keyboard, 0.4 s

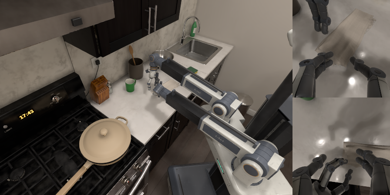R 75 876 1044, 0 97 -23, 64 17 75, 73, tips 0 -46 146, 12 45 147, -12 44 147. L 139 918 998, 15 76 63, 97 0 -23, 40, tips 0 30 145, 12 -27 147, -12 -28 147. Camera 952, 2 69 72, 100 -2 0

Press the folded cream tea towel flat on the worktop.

L> a16 r19 s3 x2 thumb 0 -1 0 middle 0 1 0
